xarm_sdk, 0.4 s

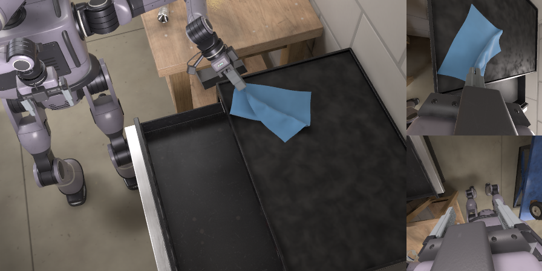R 335 63 1141, 0 0 -100, 0 -100 0, 94. L 356 595 1032, 50 43 -75, 87 -21 46, 2. Camera 1153 314 2187, -50 9 -86, 27 96 -5
right.set_servo_cartesian([335.1, 63.3, 1140.7, -179.9, 0.0, 0.0])
right.set_gripper_position(850)
left.set_servo_cartesian([355.6, 594.6, 1031.8, 148.8, -28.2, 92.5])
left.set_gripper_position(16)

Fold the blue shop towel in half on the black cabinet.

right.set_servo_cartesian([335.5, 63.4, 1140.4, -179.9, 0.0, 0.0])
left.set_servo_cartesian([354.5, 594.5, 1030.0, 148.8, -27.7, 92.4])
left.set_gripper_position(0)
